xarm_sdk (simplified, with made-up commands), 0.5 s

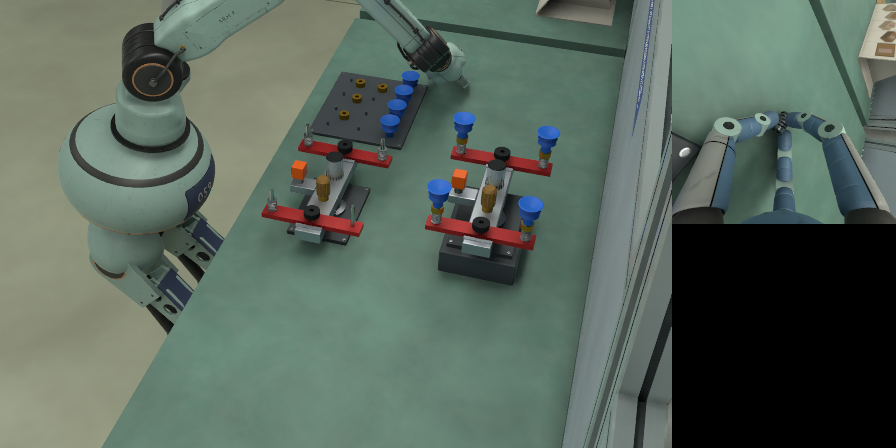R 506 437 19, 14 74 -66, 91 16 38, 13, tips 0 -16 146, 9 5 147, -14 9 146. Base. Camera 808 -1449 1230, -23 71 -66, 96 30 -1
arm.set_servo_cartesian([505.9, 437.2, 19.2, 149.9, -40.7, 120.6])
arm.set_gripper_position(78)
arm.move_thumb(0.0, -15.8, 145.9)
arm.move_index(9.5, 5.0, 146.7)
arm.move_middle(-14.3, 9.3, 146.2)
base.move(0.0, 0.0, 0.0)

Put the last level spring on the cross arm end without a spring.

arm.set_servo_cartesian([506.0, 437.1, 32.2, 150.1, -40.6, 120.5])
arm.set_gripper_position(0)
arm.move_thumb(0.0, -7.3, 141.9)
arm.move_index(0.3, -0.7, 140.9)
arm.move_middle(-4.0, 1.4, 140.3)
